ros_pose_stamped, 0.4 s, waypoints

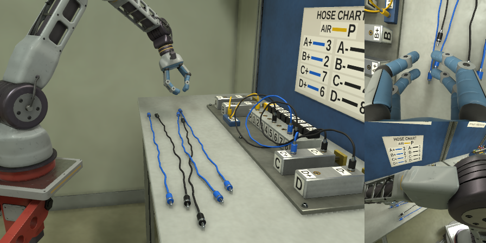R 785 -372 113, -21 -41 -89, -50 83 -26, 19, tips 18 -17 147, 18 18 147, -18 18 146, -18 -18 146. Base. Camera -469 -620 402, 93 18 -32, 19 -98 0
pose: {position: {x: 0.7845, y: -0.3717, z: 0.1133}, orientation: {x: 0.233, y: -0.943, z: 0.177, w: 0.157}}
gripper: {position: 0.0192}
thumb: {thumb_x: 0.0179, thumb_y: -0.0173, thumb_z: 0.1466}
index: {index_x: 0.0184, index_y: 0.0178, index_z: 0.1466}
middle: {middle_x: -0.0184, middle_y: 0.0176, middle_z: 0.1464}
ring: {ring_x: -0.0184, ring_y: -0.0175, ring_z: 0.1462}
base: {forward: 0.0000, left: 0.0000, turn_left: 0.000}

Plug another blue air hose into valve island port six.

pose: {position: {x: 0.8108, y: -0.3546, z: 0.0787}, orientation: {x: 0.114, y: -0.993, z: 0.008, w: 0.003}}
thumb: {thumb_x: 0.0180, thumb_y: -0.0174, thumb_z: 0.1466}
index: {index_x: 0.0184, index_y: 0.0178, index_z: 0.1463}
middle: {middle_x: -0.0184, middle_y: 0.0176, middle_z: 0.1460}
ring: {ring_x: -0.0184, ring_y: -0.0183, ring_z: 0.1464}
